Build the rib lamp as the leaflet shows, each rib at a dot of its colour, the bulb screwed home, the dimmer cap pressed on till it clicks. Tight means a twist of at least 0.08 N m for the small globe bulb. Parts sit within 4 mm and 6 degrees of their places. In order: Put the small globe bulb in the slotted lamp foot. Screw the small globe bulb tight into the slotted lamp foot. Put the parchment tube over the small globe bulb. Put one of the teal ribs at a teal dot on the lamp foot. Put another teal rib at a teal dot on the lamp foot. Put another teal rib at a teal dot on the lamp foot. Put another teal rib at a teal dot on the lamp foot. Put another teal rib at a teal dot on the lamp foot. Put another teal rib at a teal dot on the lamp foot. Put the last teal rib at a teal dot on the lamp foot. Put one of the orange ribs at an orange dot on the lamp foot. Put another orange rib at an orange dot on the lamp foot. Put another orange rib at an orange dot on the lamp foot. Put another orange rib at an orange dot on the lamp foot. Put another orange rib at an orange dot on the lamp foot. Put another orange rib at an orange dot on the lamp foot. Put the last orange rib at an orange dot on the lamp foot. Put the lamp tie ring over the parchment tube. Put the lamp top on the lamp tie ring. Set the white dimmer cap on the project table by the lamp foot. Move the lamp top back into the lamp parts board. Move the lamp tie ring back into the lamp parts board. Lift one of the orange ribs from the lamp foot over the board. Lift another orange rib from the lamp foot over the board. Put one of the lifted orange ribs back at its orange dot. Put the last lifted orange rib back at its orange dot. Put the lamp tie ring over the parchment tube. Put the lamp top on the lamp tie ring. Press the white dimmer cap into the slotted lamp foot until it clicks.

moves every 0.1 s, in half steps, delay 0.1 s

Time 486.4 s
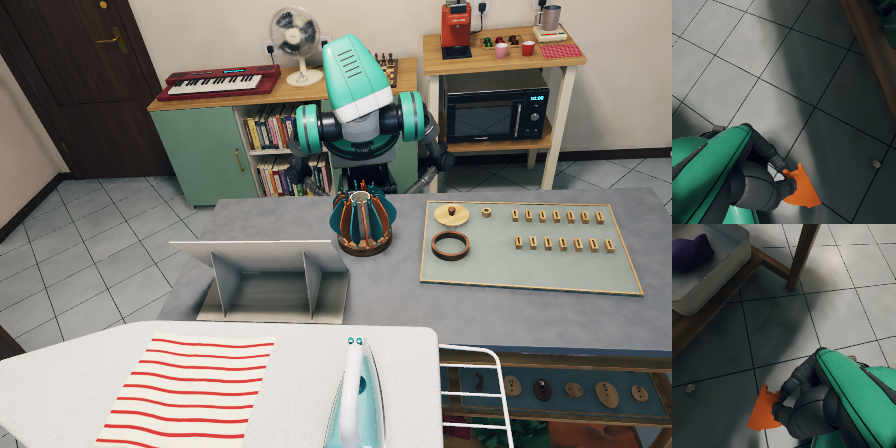C539 R472852611544585473412547503000t515540623i516554624m507545563r490543556l478541551e422781689 L524851611453585475414450489000t516459624i517446625m506455563r490457556l478458551e581781681

R500516497e496526499 L500516497497500500500e504528498
R500508497e499512499 L500508497e501512499
R500504500499500499500 L500504500
Rt502508497
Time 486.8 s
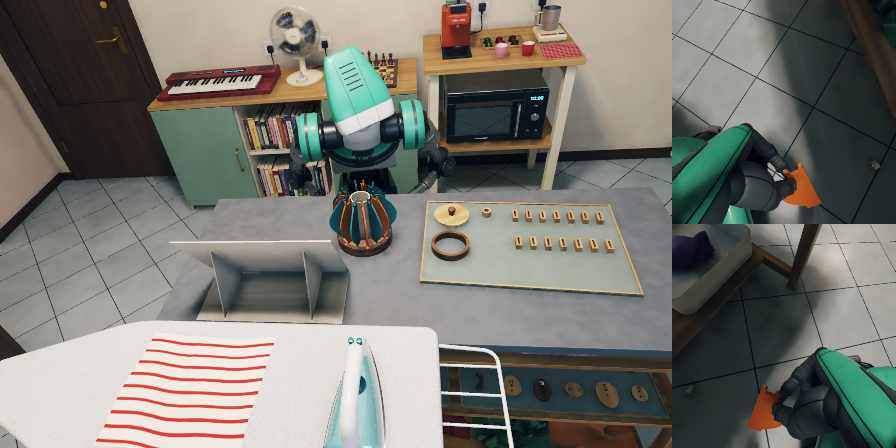C539 R472854610545585472412547503000t515540623i516554624m507545563r490543556l478541551e421788689 L525853610454585474414450490000t516459624i517446625m506455563r490457556l478458551e582788681

hold
hold
hold
Lt502490496
B505500500
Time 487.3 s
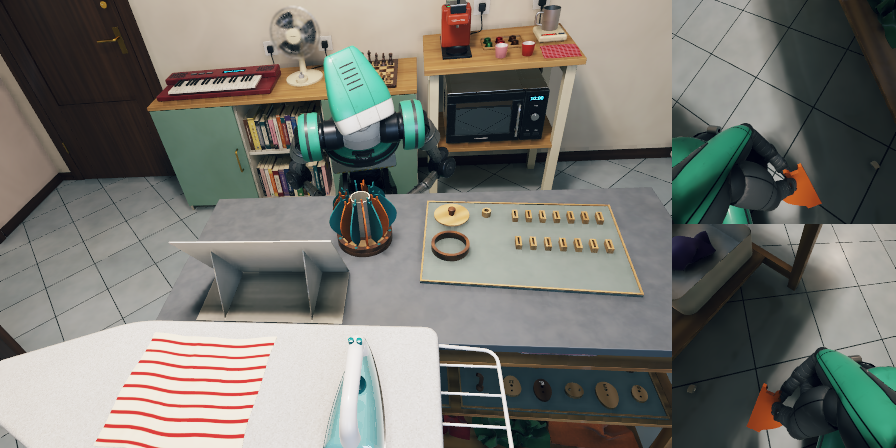C539 R472854611545585472412547503000t516540623i516554624m507545563r490543556l478541551e421787689 L525853610453585474414450490000t516460624i517446625m506455563r490457556l478458551e582788681

B513499500
R501502499 B523499500
B530499500
B536499500
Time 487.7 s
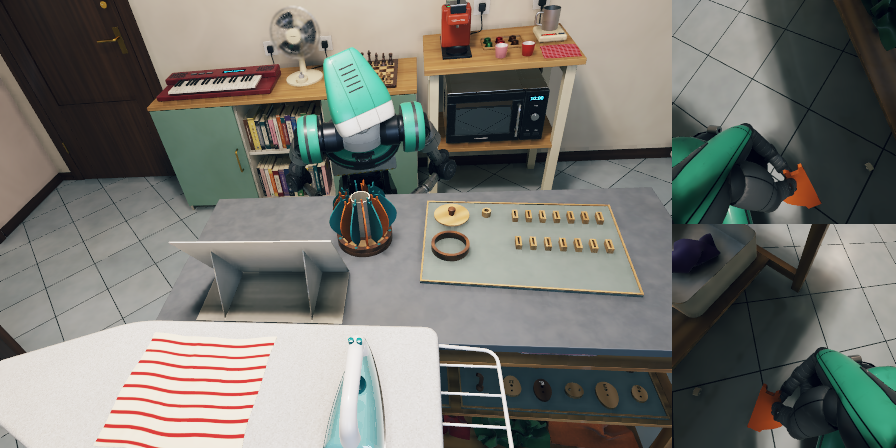C539 R472854604545585472412547502000t516540623i516554624m507545563r490543556l478541551e421787684 L524853604454585474414450490000t516460624i517446625m506455563r490457556l478458551e582788676

L500500500 B539498500
B541498500
B539498500
B535499500
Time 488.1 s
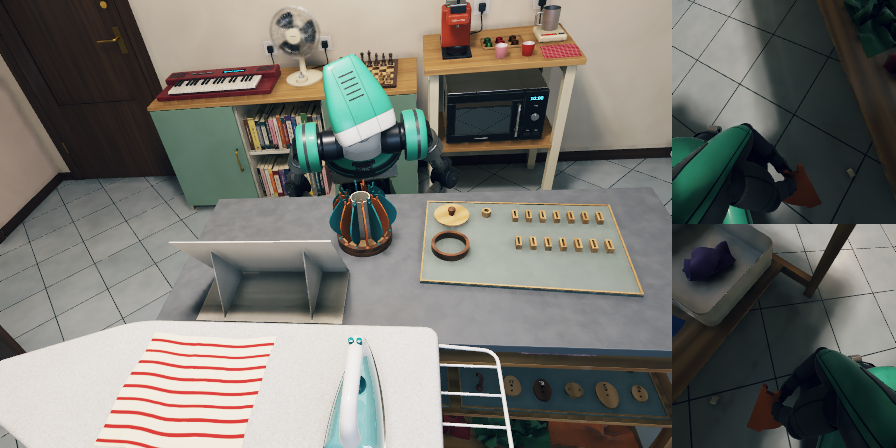C539 R472855586545585472412547503000t516540623i516554624m507545563r490543556l478541551e421787665 L524853586454585474414450490000t516460624i517446625m506455563r490457556l478458551e581788656

B529499500
B521499500
B512499500
hold
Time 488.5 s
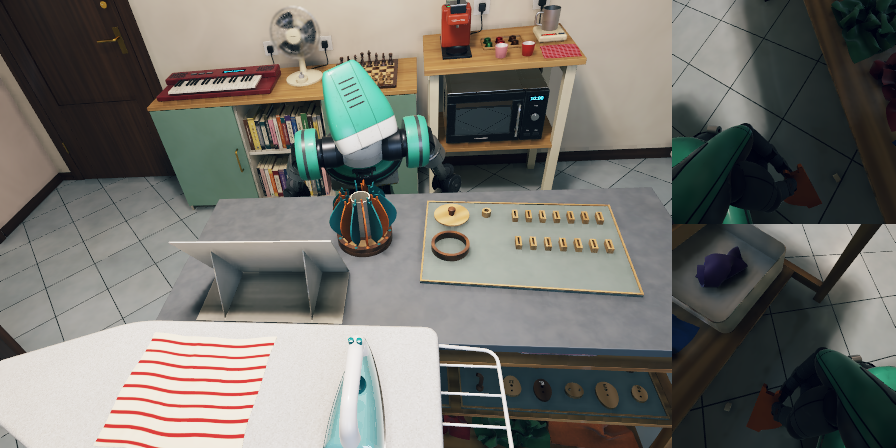C539 R471855577545585473412547503000t516540623i516554624m507545563r490543556l478541551e420787656 L524853576454585474414450490000t516460624i517446625m506455563r490457556l478458551e581788647

hold
hold
hold
R500524494 L501524496
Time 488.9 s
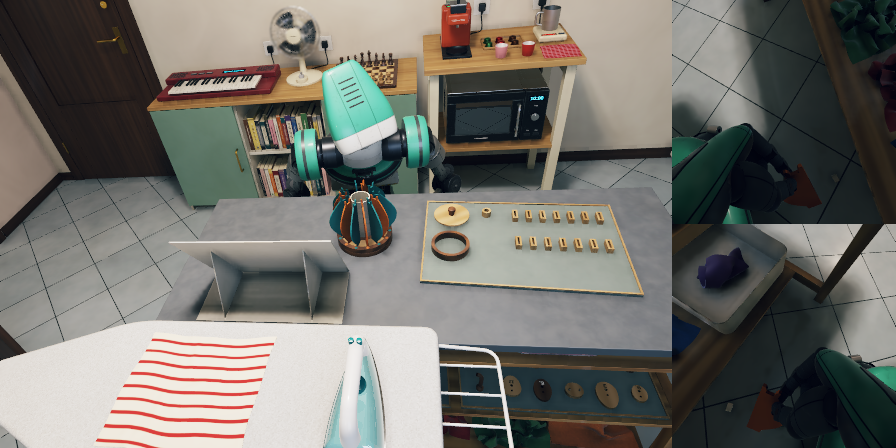C539 R471854577545585472412547503000t516540623i516554624m507545563r490543556l478541551e420787655 L524853576453585474414450490000t516460624i517446625m506455563r490457556l478458551e581788647

R500548486499498499500 L503548491
R501564482 L504566487500498500500
R499566480 L505568486
R499566480499498499500e511514471 L507568487500498500500e487510482
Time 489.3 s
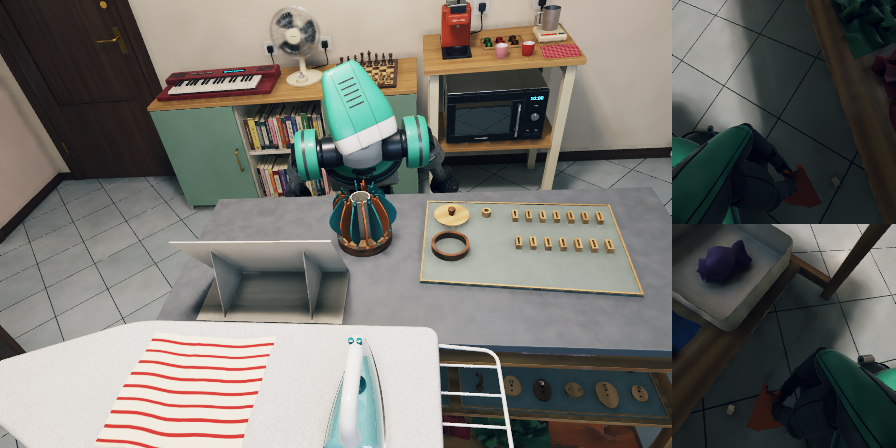C539 R472866573546585472412548501000t516540623i516554624m507545563r490543556l478541551e423790652 L524865574454585474414450489000t516460624i517446625m506455562r490457556l478458551e578790645

R499566480e508512469 L505568489e487510479
R499564480499498499500e512512467 L504568487500498500500e482510478
R499562477e516512468 L504564484
R499556475499498499500 L502560480500498500500
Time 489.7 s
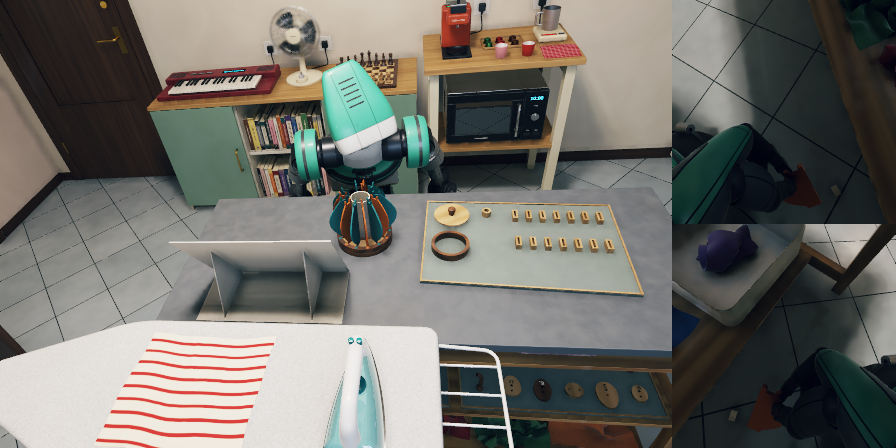C539 R472878569547584472413549500000t516540623i516554624m507545563r490543556l478541551e425792647 L525878572454585473414450488000t516460624i517446625m506455562r490457556l478458551e575791642

R499552472500496500500 L502558480500496500500
R499546469 L501552476
R499544469500496500500 L499548475500496500500
R499540469 L498544470500496500500
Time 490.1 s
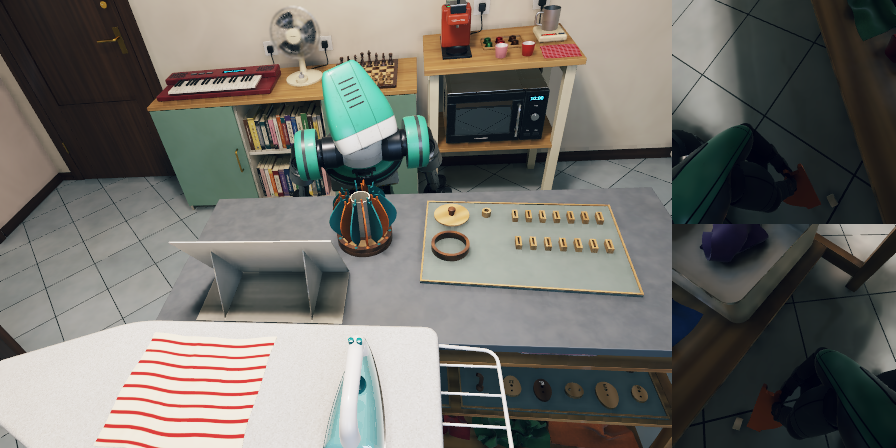C539 R472890563548584473413549497000t516540623i516554624m507545563r490543556l478541551e430795637 L526891567454584472415449486000t516460624i517446625m506455562r490457556l478458551e568794635

R498540468500496500500 L498542470500496500500
R499538466 L499540472500496500500
R499534469500496500500 L499538475500496500500
R501520482 L500524483
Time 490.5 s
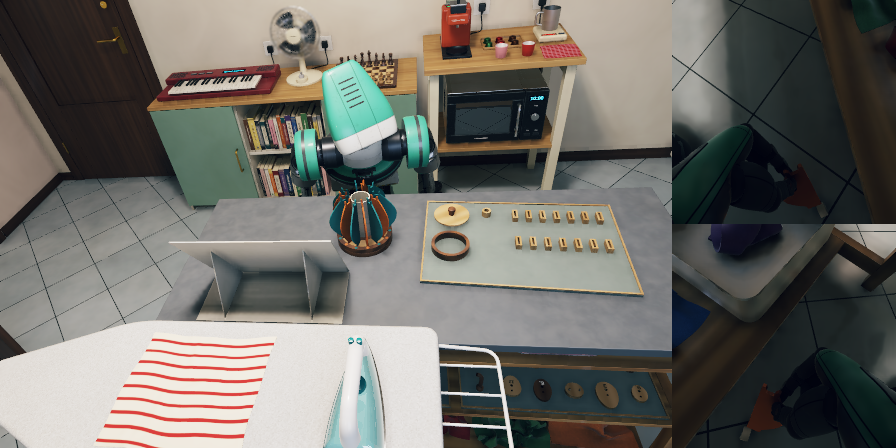C539 R472897557549583474413549496000t516540623i516554624m507545563r490543556l478541551e434796631 L525898561455584471416449484000t516460624i517446625m506455562r490457556l478458551e563795630

hold
R500500500
hold
hold
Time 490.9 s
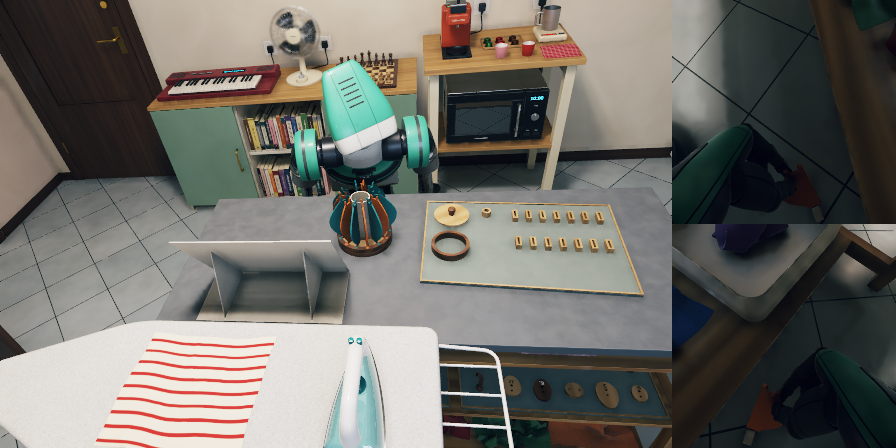C539 R472899555549583475413549495000t516540623i516554624m507545563r490543556l478541551e435796627 L525901560455584470416449483000t516460624i517446625m506455562r490457556l478458551e560796627

hold
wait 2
L499500499
hold
hold
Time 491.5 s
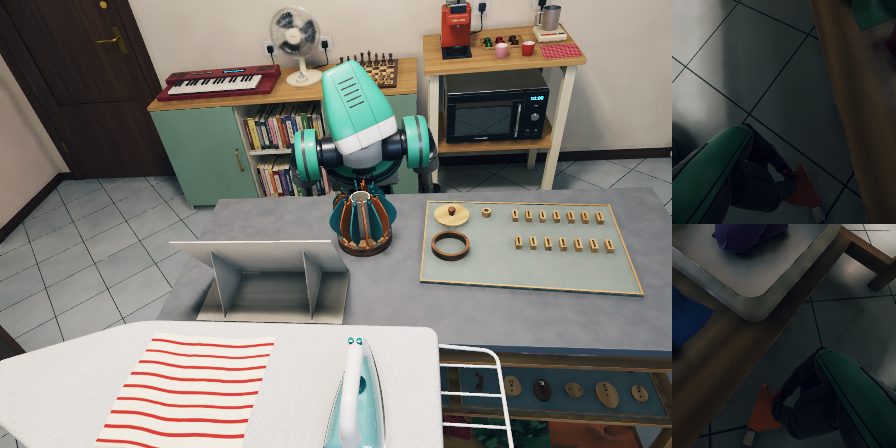C539 R472899555549583475413549495000t516540623i516554624m507545563r490543556l478541551e435796627 L525901560455584471416449483000t516460624i517446625m506455562r490457556l478458551e560796626

hold
R500508500 L499506501500498500500
R501514499500498500500 L497514503
R503518497 L497518503500498500500e491500486
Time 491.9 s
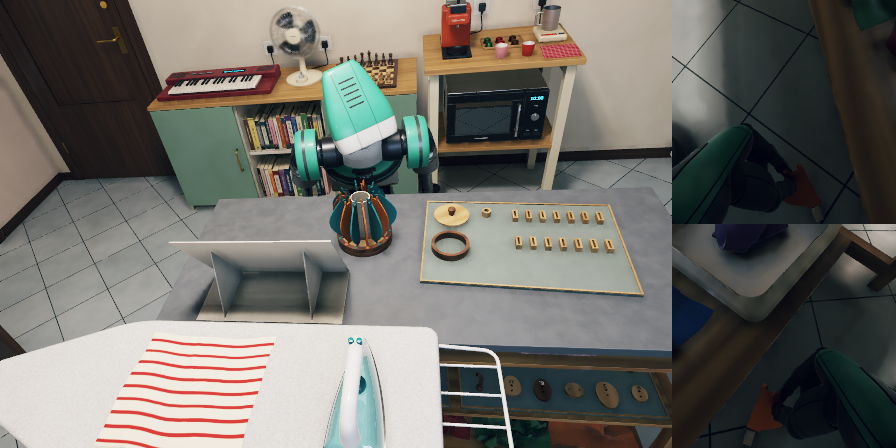C539 R472900555549584475413549495000t516540623i516554624m507545563r490543556l478541551e436796626 L525902560455584470416449482000t516460624i517446625m506455562r490457556l478458551e559796626

R503518497500498500500 L497518503501498499500e491500486
R503518500500498500500 L496518504500496500500e487500488
R503518500 L493518504e484500490
R503518497500498500500 L494516503500498500500
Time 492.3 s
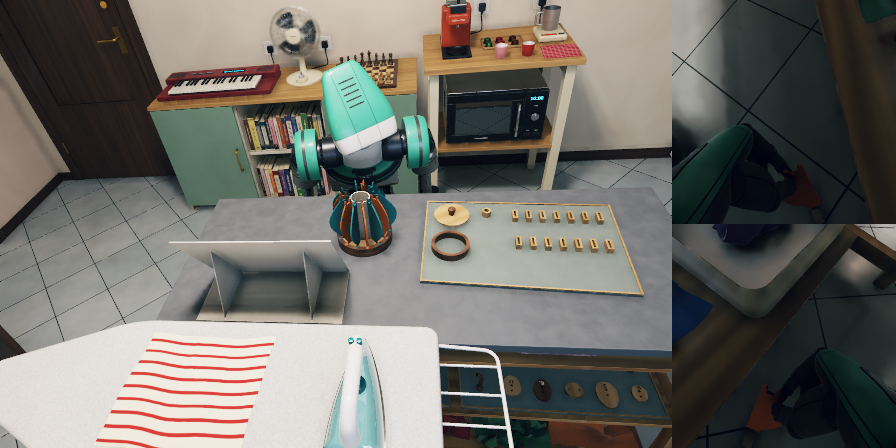C539 R473904555549584476413549493000t516540623i516554624m507545563r490543556l478541551e439796623 L524906561456584469416449481000t516460624i517446625m506455562r490457556l478458551e557796623

R503518500500496500500 L497516503
R500510500 L499510501500498500500
hold
hold
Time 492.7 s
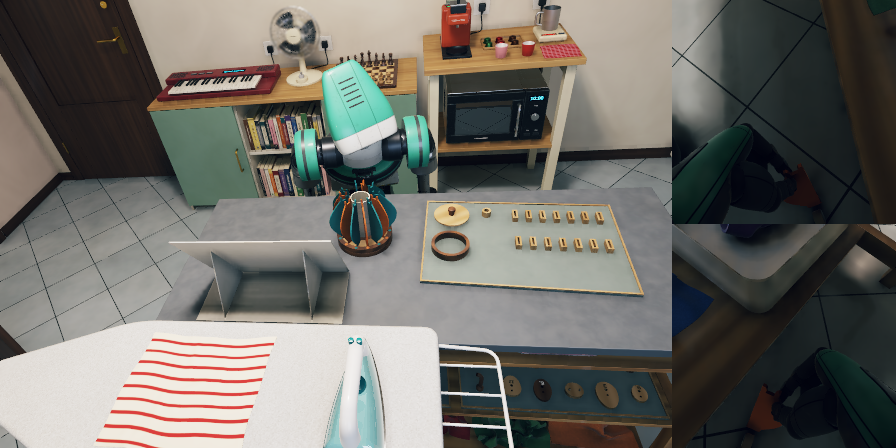C539 R474907555550583476413549492000t516540623i516554624m507545563r490543556l478541551e440796621 L523908561456584469416449480000t516460624i517446625m506455562r490457556l478458551e554796622

hold
R501502501 L499500501
R503502500 L496500502
R507500498 L493500502
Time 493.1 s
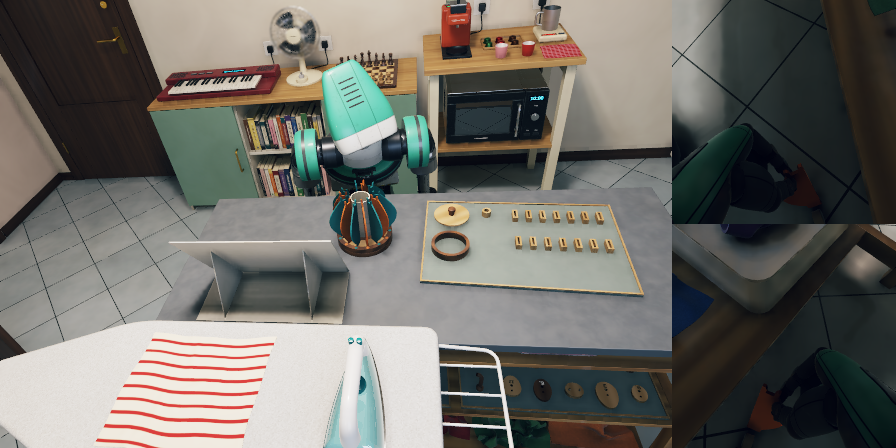C539 R474907555550583476413549492000t516540623i516554624m507545563r490543556l478541551e440796621 L523908561456584469416449480000t516460624i517446625m506455562r490457556l478458551e554796622

R508500500 L492500500
R510500501 L492500500
R508500500499498499500 L492500500500498500500
R507500498 L493500502
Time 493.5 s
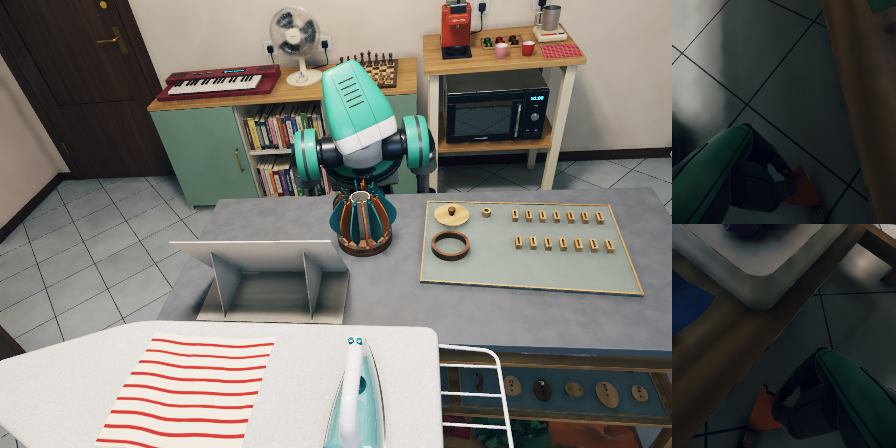C539 R475907555550583476413549492000t516540623i516554624m507545563r490543556l478541551e442796620 L522909561456584469416449480000t516460624i517446625m506455562r490457556l478458551e553796621

R504502498 L496500502
R503500500501500499500 L499500501
R500500500501500496500 L500500500500500503500t501490497i502512495
R499500501501500493500 L500500500499500507500
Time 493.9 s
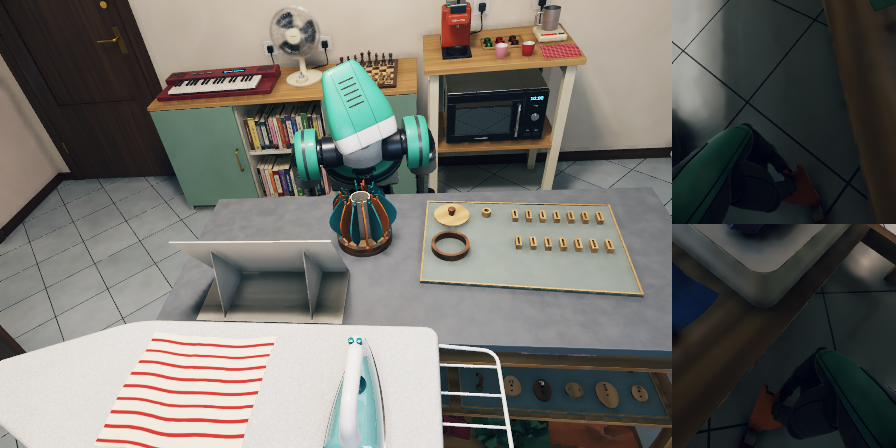C539 R476908554551583477414550491000t516540623i516554624m507545563r490543556l478541551e442796620 L521909561457584469416449479000t516460624i517446625m506455562r490457556l478458551e552796621

R497500500501500490500 L501500501499500510500
R499500501501500487500 L501500501499500513500
R500500500501500487500 L500500500499500513500
R500500500503500489500e482500496 L500500500497500511500
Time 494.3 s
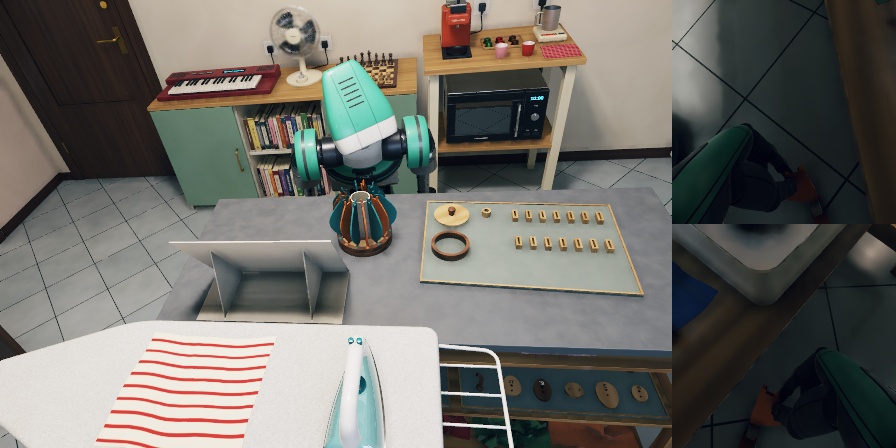C539 R476908555557579477418557491000t516540623i516554624m507545563r490543556l478541551e439796621 L521909561450581468421443479000t515461624i517447625m506455562r490457556l478458551e555796623

R499500499503500489500 L503500500497500511500
R499500499501500490500 L503500500499500510500
L500500500t502488496i501510496
R499498501500500497500 L499498501
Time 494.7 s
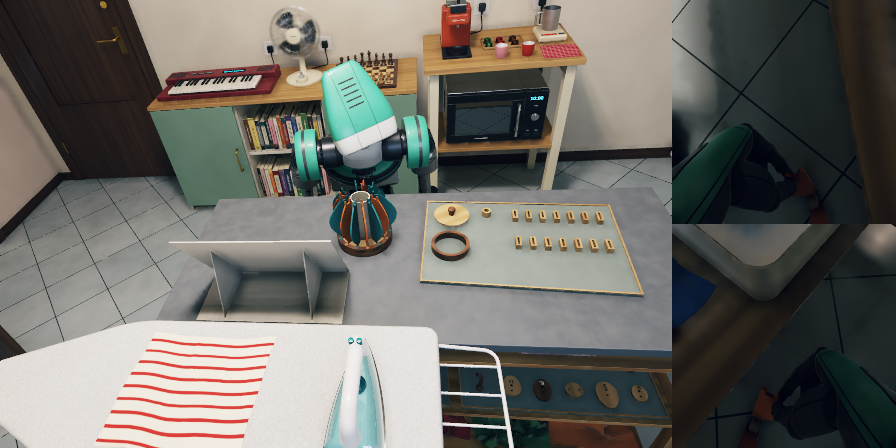C539 R476908554562575478422562492000t516540623i516554624m507545563r490543556l478541551e437796620 L521909561445577467425437480000t515461625i517447625m506455562r490457556l478458551e557796624

R499494501t500508498 L499494501
R500490500 L500490500
R503486500 L500486500
R504484501 L497484500
